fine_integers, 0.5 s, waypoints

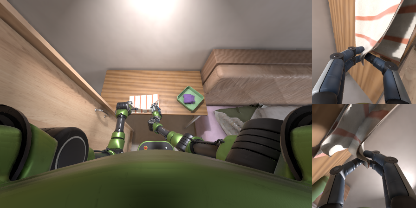R 501 7 847, 96 15 -23, 4 75 65, 0, tips 0 -6 141, 12 7 144, -12 6 144. L 498 234 860, 72 1 -70, -70 -1 -72, 0, tips 0 5 141, 12 -7 144, -12 -7 144. Base. Head 0 66. Camera 92 1 1789, 41 0 -91, 0 -100 0
50075,731,84668,5286,17747,6346,0,0,-559,14133,1152,699,14445,-1151,632,14411,49809,23435,85952,-17619,17382,-7350,0,0,486,14118,1152,-734,14423,-1152,-719,14423,0,0,0,-4,11517

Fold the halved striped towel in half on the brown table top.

50112,794,84691,7036,17968,6651,0,0,919,13334,1151,-562,13853,-1151,-646,13813,49204,23665,85499,-17712,17115,-7343,0,0,-974,13327,1151,536,13823,-1152,551,13812,-16,3,0,13,11509
